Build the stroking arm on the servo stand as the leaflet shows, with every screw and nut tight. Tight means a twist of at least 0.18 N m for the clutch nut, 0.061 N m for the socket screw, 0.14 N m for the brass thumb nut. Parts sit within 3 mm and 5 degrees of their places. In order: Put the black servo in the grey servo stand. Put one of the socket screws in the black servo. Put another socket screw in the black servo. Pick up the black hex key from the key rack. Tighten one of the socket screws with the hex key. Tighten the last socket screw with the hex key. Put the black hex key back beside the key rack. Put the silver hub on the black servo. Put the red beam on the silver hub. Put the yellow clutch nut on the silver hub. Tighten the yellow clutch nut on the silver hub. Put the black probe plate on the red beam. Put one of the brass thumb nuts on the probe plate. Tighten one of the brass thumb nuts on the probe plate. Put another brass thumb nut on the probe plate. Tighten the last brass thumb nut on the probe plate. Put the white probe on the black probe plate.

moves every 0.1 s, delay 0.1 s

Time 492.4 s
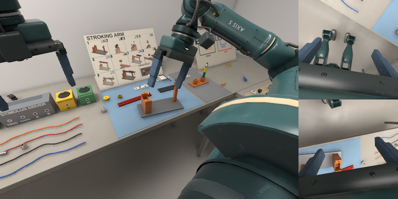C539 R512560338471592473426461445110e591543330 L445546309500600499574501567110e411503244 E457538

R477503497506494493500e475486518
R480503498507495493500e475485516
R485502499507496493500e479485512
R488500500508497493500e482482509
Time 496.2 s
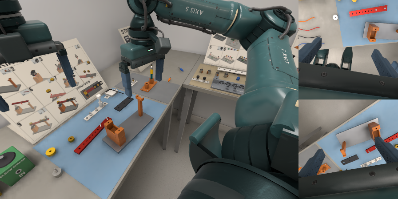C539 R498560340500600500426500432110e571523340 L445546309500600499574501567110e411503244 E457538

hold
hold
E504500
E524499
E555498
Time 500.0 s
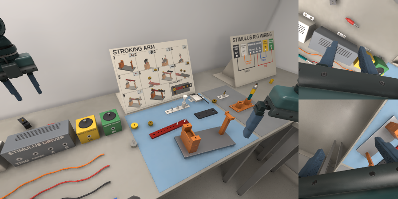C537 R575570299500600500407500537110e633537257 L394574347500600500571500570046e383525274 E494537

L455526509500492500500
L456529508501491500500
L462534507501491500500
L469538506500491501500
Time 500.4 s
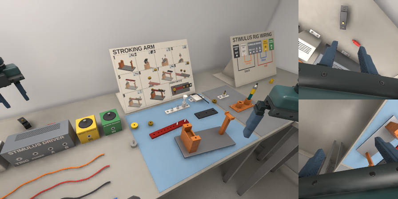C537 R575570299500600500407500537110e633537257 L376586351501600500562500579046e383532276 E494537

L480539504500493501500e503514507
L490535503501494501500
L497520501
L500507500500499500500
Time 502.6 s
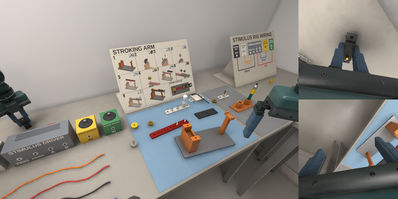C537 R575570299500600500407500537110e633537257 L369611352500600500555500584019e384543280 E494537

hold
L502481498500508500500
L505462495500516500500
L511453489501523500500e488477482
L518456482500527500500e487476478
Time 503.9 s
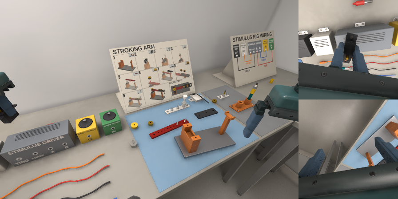C537 R575570299500600500407500537110e633537257 L396574324500600501600500495019e371530255 E494537

L536483465499529500500e496496486
L536484465499529500500e497496488
L535485466499528499500
L531488469499526499500
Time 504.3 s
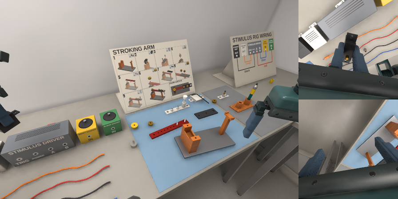C537 R575570299500600500407500537110e633537257 L409568311499600501591501459019e370529250 E494537

L519493481499517499500
L507497493
hold
L501500501500500500500
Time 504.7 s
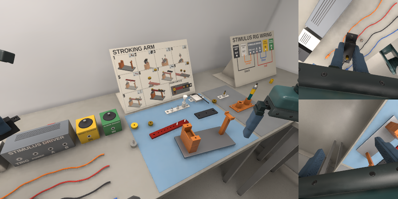C537 R575570299500600500407500537110e633537257 L416565305500600500581500441019e370529249 E494537

hold
B501496500
B504489501
B508481501
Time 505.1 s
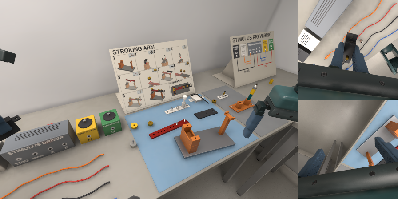C537 R575570299500600500407500537110e633537258 L416566305501600500581500441019e370529249 E494537

B510475501
R501501501 B512470502
B513467502
B514467502
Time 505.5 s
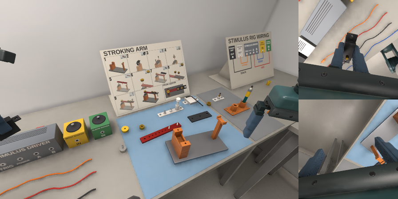C537 R575570299500600500407500537110e631537256 L416565305500600500581500441019e368529248 E494537

B513469501
B511472501
B509477501
B507483501
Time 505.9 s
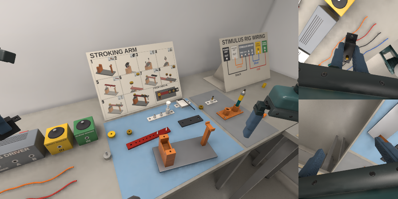C537 R574571299500600500407500537110e632537257 L416565305500600500581500441019e369529249 E494537

B504491501
hold
hold
hold
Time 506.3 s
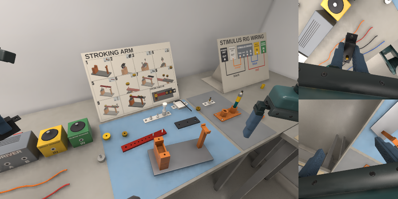C537 R575570299500600500407500537110e633537257 L416565305500600500581500441019e370529249 E494537

hold
hold
R510494490500509500500 L520499501500513500500
R518488482500517500500 L538499503500525500500
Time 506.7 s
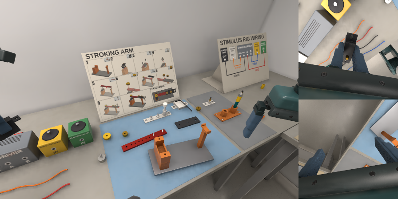C537 R576569298500600500409500542110e633539256 L419565305501600500577500436019e371528251 E494537

R517490484500516500500 L535499502500522500500
R510495490500509500500 L520499502500512500500
R505496493500505500500 L510500501500507499500
R505497494500504500500 L510499501500507499500
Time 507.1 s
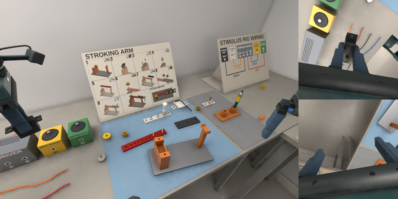C537 R581566292500600500417499556110e634543250 L429565306500600500560500420019e374525258 E494537

R506497495499505500500 L512499501500507500500
R506497495500505500500e501498492 L511499501500506500500e503499506
R505496494500505500500e501496488 L511500501500506500500e505494506
R506497493500505500500e500496486 L511500501500507500500
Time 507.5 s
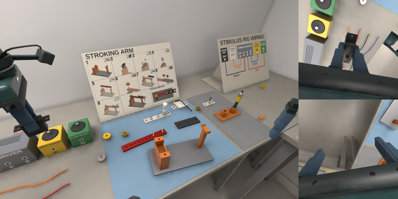C537 R583565290499600500421500561110e635544247 L434565306501600500552500415019e376523261 E494537

R508495492500506500500e501494484 L511499501500507500500
R512494488500509500500 L520498501500512500500
R520491480500516499500 L537498503500522500500
R526491474500521500500e495489445 L549497504500530500500
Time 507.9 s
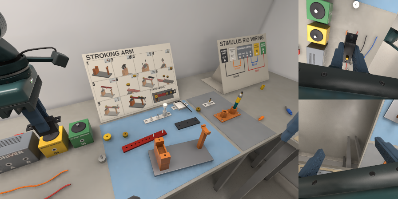C537 R589563285500600500431500572110e635544237 L443565307500600500533500406019e381520268 E494537

R527494473500523500500e490482437 L553497504500532500500
R520496479500517500500e488484450 L553498503500532499500
R509498490500508500500 L553498504500532499500
L553499505500532499500e541493532
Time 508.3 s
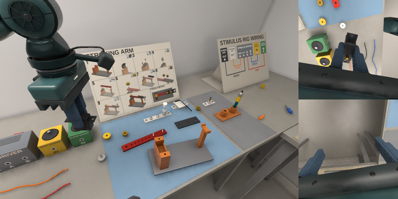C537 R597560276500600500450499587110e631537217 L466563309500600499486499401019e396515284 E494537

L552502505501532500500e543495529
L552503505501532500500e545499527
L552505504500532499500e546503525
L551510504500532499500e546506522
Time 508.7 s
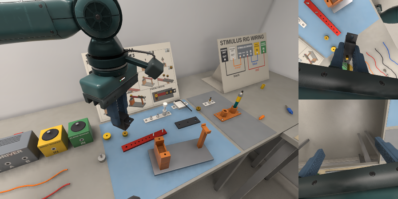C537 R597561276500600500450500587110e631537217 L485564311500600499447499415019e411514293 E494537

L550514504501532499500
L545522504501531499500
L538532504500532500500
L527538503500529500500
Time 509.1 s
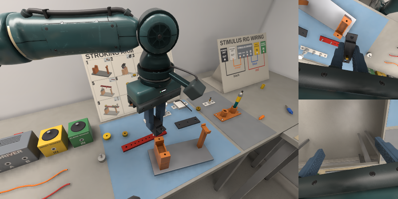C537 R597561276500600500450500587110e631537217 L507574312500600499411499454019e434521303 E494537

L514538502501523499500e513520507
L504529501501514499500
L500514500500506500500
hold
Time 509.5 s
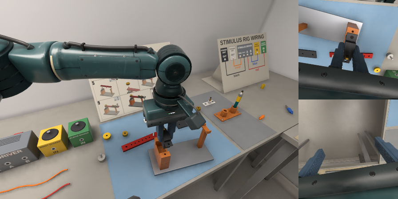C537 R597560276500600500450500587110e631537217 L511585313500600499403499476019e438527305 E494537

hold
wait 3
L499500500
hold
hold
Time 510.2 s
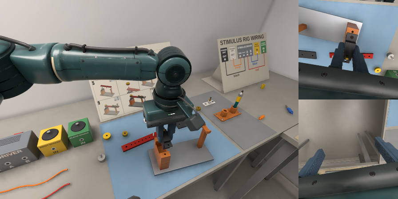C537 R597560276500600500450500587110e631537217 L511585313499600499403499476019e437527305 E494537

hold
L497506501
L496512501500501500500
L497511501
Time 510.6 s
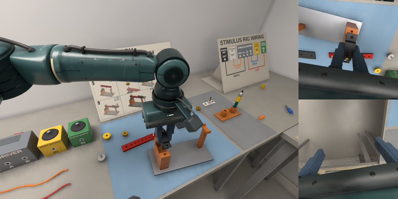C537 R597560276500600500450500587110e631537217 L510588313499600499403499476019e436529305 E494537

L499505500
L500503500
L500504500
L500509500
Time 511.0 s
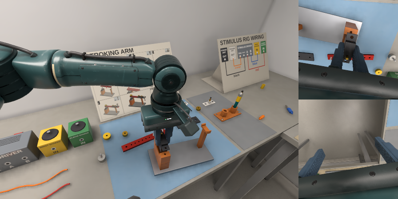C537 R597560276500600500450500587110e631537217 L510590313499600499403499476019e436530305 E494537

L500514500
L500516499
L500515500
L500510500
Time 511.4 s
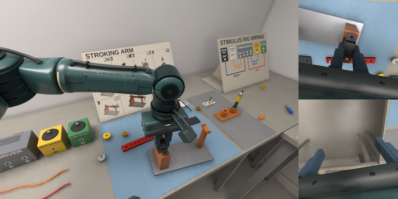C537 R597560276500600500450500587110e631537217 L510596313500600499403499476019e436533306 E494537

hold
hold
L500502500500500500512
hold
hold
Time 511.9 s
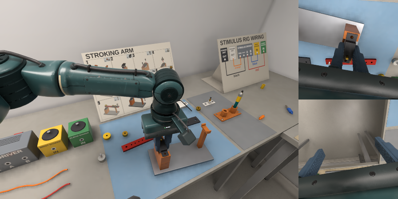C537 R597560276500600500450500587110e631537217 L510597313499600499403499476024e436534306 E494537

L500500500
hold
hold
L499481503500498500496
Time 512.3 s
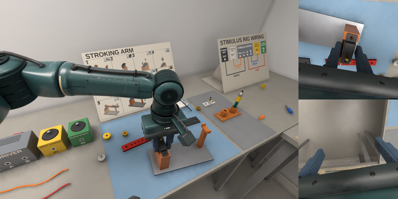C537 R597560276500600500450500587110e631537217 L510597313500600499403499476031e436534306 E494537

L498465508500493500500e497479496
L496468523500484500500
L494481539500475500500
L492491548500470500500
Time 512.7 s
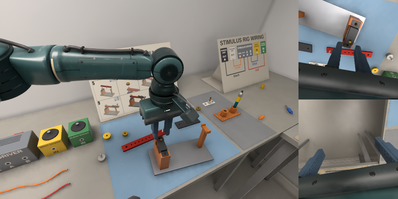C537 R597561276500600500450500587110e631537218 L508585322500600499410500456027e436528305 E494537

L491497550500469500500
L491503550500470500500e512503502
L492508550501470500500e515505502
L492514548501469500500e519509503
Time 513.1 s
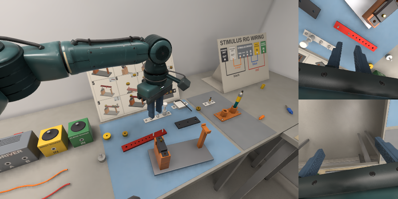C537 R597561276500600500450500587110e631537217 L505586344501600499439499421027e440530306 E494537

L492522545501469500500
L494531539501470500500
L496538531501471501500
L498540519501475501500
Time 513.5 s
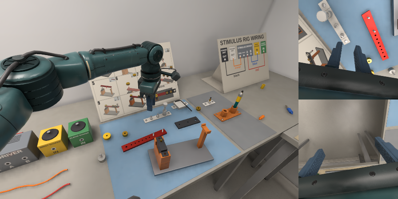C537 R597561276500600500450500587110e631537217 L502595359501600499474499404027e447535307 E494537

L499535508501480500500
L500522502501489500500
L499508501501496500500
hold
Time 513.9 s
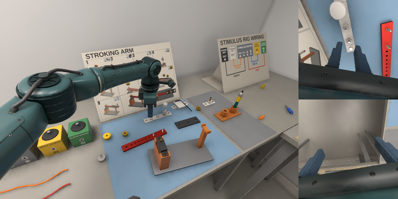C537 R597561276500600500450500587110e631537217 L502607362500600500498500400027e452544307 E494537

hold
L500508499
L500515499
L500512499
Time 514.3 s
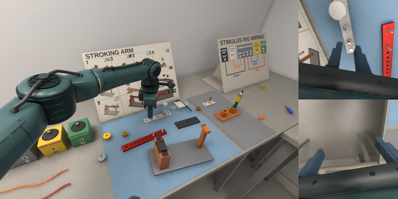C537 R597561276500600500450500587110e631537217 L502610362500600500498500400027e452546307 E494537

hold
hold
L500500500500500500473
hold
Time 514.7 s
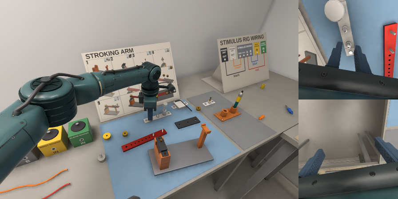C537 R597561276500600500450500587110e631537217 L502611362500600500498500400027e452546307 E494537

hold
hold
hold
hold
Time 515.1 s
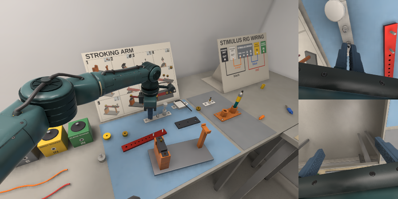C537 R597561276500600500450500587110e631537217 L502612362500600500498500400007e452546307 E494537

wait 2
L500480499500509500500e498485500
L501459496500518500500
L501448489500526500500
L503450480499531500500
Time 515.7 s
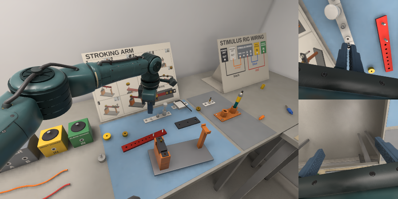C537 R597561276500600500450500587110e631537217 L502601361500600501480501402007e450541307 E494537

L504456471499534500500
L506464461500534500500e479475496
L507475453500534500500e480479496
L508484448500534501500e482486496
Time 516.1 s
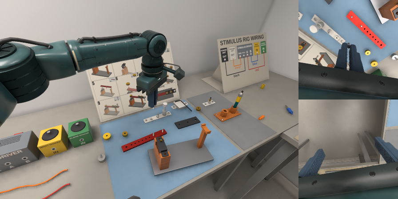C537 R597561276500600500450500587110e631537217 L504582344501600501431501427007e440528305 E494537

L509496446499534500500e486494498
L508505447499533500500
L506517459499527500500
L505525474499520500500
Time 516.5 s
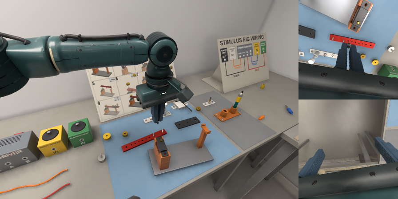C537 R597561276500600500450500587110e631537217 L507582325500600501407500462007e435526305 E494537

L503519488499511500500
L501508496500504500500
hold
hold
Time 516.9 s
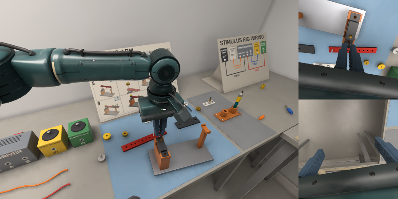C537 R597561276500600500450500587110e631537217 L508588320500600500403500476007e435530305 E494537

L500503501
L500505501500500501500
L500505500
L500503500
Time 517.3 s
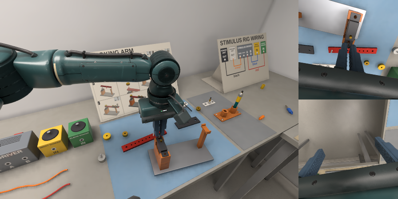C537 R597561276500600500450500587110e631537217 L508590321499600500403499476007e435531306 E494537

hold
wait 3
L501501499
L501502499
L500503500
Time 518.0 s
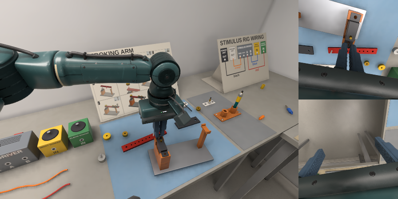C537 R597561276500600500450500587110e631537217 L508591320499600500403499476007e436531306 E494537

L500505500
L500507500
L500505500
hold
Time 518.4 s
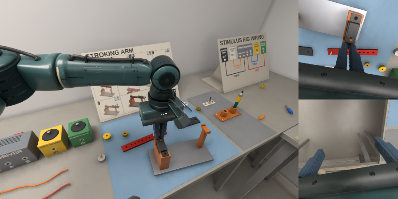C537 R597561276500600500450500587110e631537217 L508593321499600500403499476007e436532306 E494537

hold
hold
L500501499499500500512
hold
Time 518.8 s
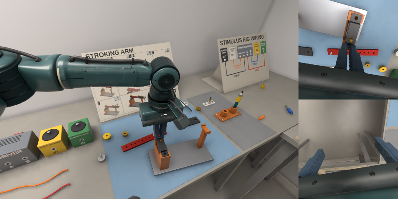C537 R597561276500600500450500587110e631537217 L508593321499600500403499476007e435532306 E494537

hold
hold
hold
hold
R485503515500499500460e506495525 L498481500500493500500e498487497
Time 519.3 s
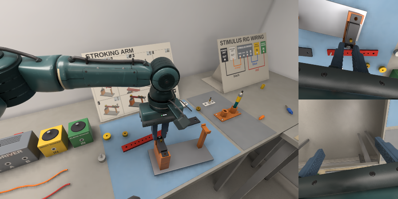C537 R597561276500600500450500587110e631537217 L508593320499600499403499476019e436533306 E494537

R470507530500497500460 L493463499500485500500e492476494
R462509538499496500460 L482457499500478500500
R462509538500496500460 L473463496500475500500
R466508532501497500460 L469473495500478500500
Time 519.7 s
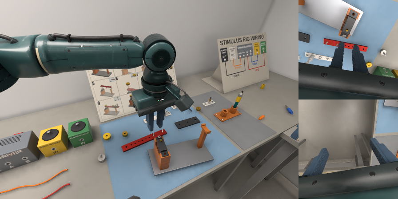C537 R583564291500600499446500584082e634541247 L501577319500600500414500449019e429523303 E494537

R472507526501498500460e490515556 L469483495500481500500e484494494
R475506525500498500460e488507545 L470488495500483500500e472491488
R471507529500497500462e483505547 L463490494499480500500e466490484
R465509534500496500500e478503550 L455491492499476500500e459494480
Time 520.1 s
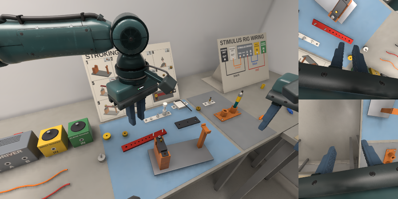C537 R571567303500600499443500582046e629545270 L487571317500600500432500427019e415519297 E494537

R461511538501496500500e475497547 L450494492499474500500e456497476
R461511538501496500500e474490541 L449497492500474500500e456499472
R461512538501496501500e473486537 L449499492500474500500e458502470
R461512538501496501500e472483533 L450500491500474500500e460505468
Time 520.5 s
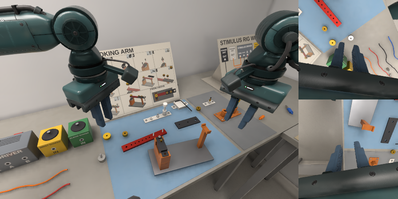C537 R554572319500600499438501579026e618542289 L466569314501600500464500407019e397519286 E494537

R462513539501496500500e469488532 L449501492499473500500e463507466
R462514538501496500500e466496532 L449503492499473501500e466509465
R461516538500496501500 L450503492500473501500e468511463
R462517538500496501500 L450503492500474501500e471512462
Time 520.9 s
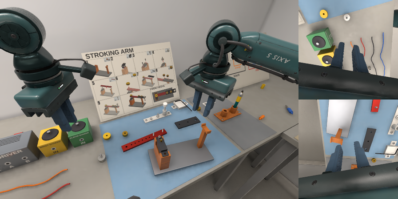C537 R538577335501600499434501575026e603539303 L445570310500600500504500400019e381523271 E494537

R463519537501496501500 L449503492500474500500e474515461
R463520537501496501500 L449503492500473500500e477515460
R463524536501496501500 L452502492500473500500
R464526535501496501500 L456501493499474501500
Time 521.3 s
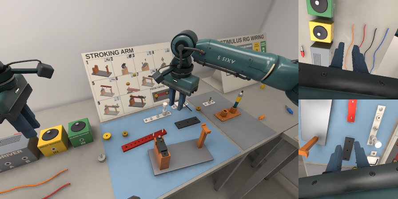C537 R523586351500600500430501571026e585542312 L424571307501600500542500409019e371529254 E494537

R468532533500496501500 L470501495499482501500
R471536530500496501500
R480540521501496501500 L499500500
R489539511501497501500
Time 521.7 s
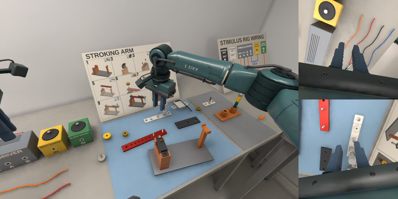C537 R511601363500600499426501567026e569548317 L416572305500600500556500417019e369532249 E494537

R497527505
R500511502
hold
hold
